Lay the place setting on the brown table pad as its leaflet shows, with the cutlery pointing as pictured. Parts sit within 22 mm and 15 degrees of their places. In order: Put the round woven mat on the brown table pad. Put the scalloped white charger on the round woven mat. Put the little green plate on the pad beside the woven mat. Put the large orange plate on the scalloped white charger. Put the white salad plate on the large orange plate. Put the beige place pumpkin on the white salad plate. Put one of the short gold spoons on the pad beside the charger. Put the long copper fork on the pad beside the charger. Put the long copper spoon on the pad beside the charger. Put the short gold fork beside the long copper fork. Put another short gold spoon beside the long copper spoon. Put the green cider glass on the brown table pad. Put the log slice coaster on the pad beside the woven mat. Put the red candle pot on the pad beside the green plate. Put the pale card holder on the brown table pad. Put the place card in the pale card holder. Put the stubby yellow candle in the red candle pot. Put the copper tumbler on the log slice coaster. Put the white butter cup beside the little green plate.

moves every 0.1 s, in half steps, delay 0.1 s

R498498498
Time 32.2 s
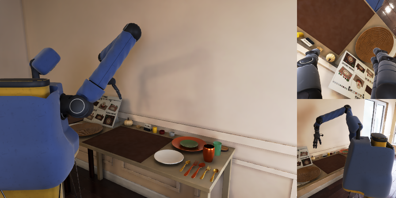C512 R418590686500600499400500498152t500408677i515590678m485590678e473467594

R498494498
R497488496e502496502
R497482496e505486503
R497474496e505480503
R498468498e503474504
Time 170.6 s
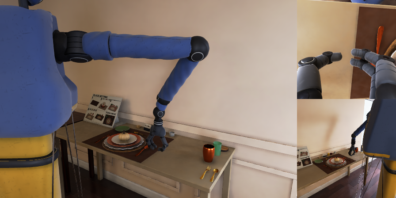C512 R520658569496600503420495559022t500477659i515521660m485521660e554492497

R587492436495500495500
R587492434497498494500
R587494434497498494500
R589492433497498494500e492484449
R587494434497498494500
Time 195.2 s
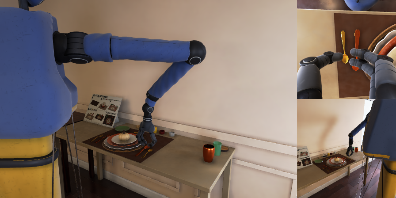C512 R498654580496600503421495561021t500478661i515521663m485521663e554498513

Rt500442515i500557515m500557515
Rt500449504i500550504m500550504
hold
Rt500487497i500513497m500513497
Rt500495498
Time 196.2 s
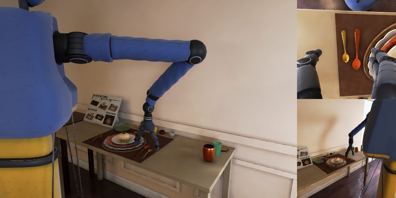C512 R500650580495600503421494561139t500418677i515580679m485580679e555497506

R592470495t500507500i500489500m500489500e496486440
R601476498500498498500t500506500i500488500m500488500e497488444
R605478499t500506500i500488500m500488500e496488450
R603478498498498498500t500507500i500488500m500488500e496492462
R601478498t500507500i500488500m500488500e497494470
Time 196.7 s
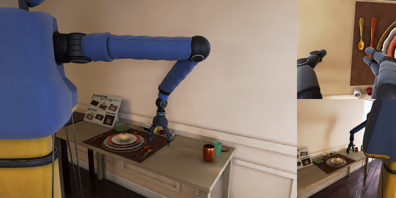C512 R526643579496600503420495560110t500430677i515563678m485563678e554493491

R601478500t500508500i500488500m500488500e498498474
R605478497499498496500t500509500i500489500m500489500
R603478498t500509500i500495500m500495500
R605478497t500509500i500497500m500497500
R605478497499500496500t500509500i500498500
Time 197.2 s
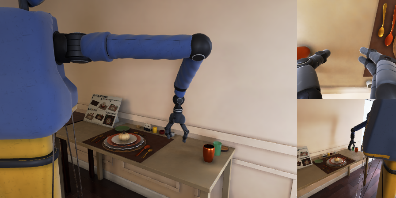C512 R554638578497600502419496559083t500443677i515548678m485548678e553491486

R603478498t500499500m500498500e500504510
R603478500497498496500t500502500i500496500m500495500e503508516
R603478498t500501500i500499500m500499500e503508520
R603478498t500505500i500498500m500498500
R601478498499498496500t500503500i500501500m500502500
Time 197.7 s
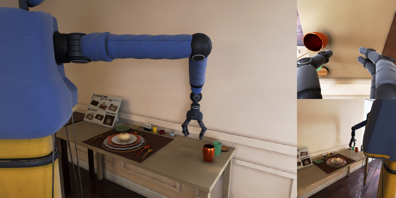C512 R582633577497600501419497558075t500448677i515545678m485545678e553492487

R603476498i500499500m500499500
R603478498t500502500i500501500m500501500
R603480498m500501500
R593496497497498496500
R573520499i500501500
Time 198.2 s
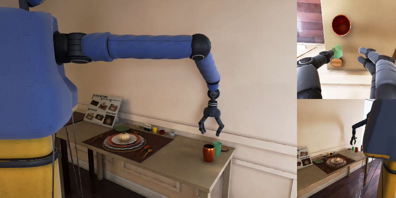C512 R610628576498600501418498558072t500452677i515546678m485546678e554492498

R546532499
R522532499
R504522497
R497508496
hold
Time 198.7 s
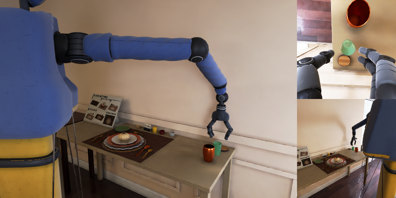C512 R620636576499600499418500557072t500452677i515546678m485546678e555494505

hold
hold
hold
R494512499
R492526499
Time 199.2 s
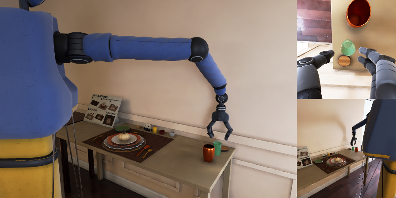C512 R619637576500600500418500557072t500452677i515546678m485546678e555495506

R492538499
R494542499
R496544499
R498540498
R497532496
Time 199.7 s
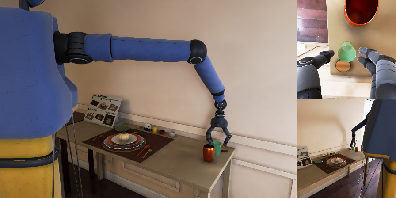C512 R619649577499600499418500557072t500452677i515546678m485546678e554498513

R497520496
R497508496
hold
R496496499
hold
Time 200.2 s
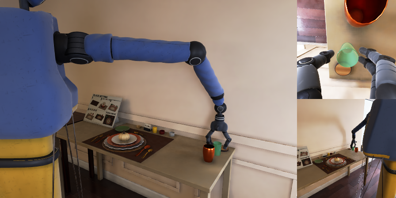C512 R619652576500600500418500557072t500452677i515546678m485546678e554498514

Rt500504500i500496500m500496500
Rt500512500i500488500m500488500
Rt500512500i500488500m500488500
Rt500512500i500488500m500488500
Rt500502500i500498500m500498500
